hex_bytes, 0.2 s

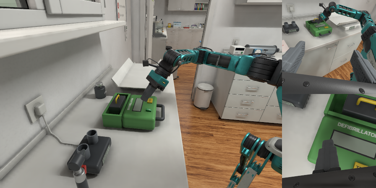R 19 330 591, -54 82 -19, -36 -2 93, 0. L 524 84 215, -67 28 68, 72 2 70, 94. Camera 468, 0 46 89, 100 -1 0

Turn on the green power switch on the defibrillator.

7527C68947C87F389DFEE800800800800800800000
